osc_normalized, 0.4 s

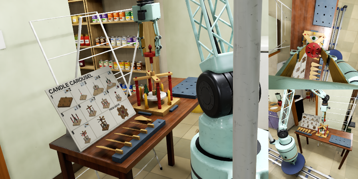R 441 -539 315, -1 0 -100, -97 22 1, 70. Base. Camera -14 801 579, 37 -87 -31, -93 -36 -11

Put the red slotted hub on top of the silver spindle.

[0.000, -0.001, -0.062, 0.000, 0.000, 0.000, 0.31, 0.000, 0.000, 0.000]
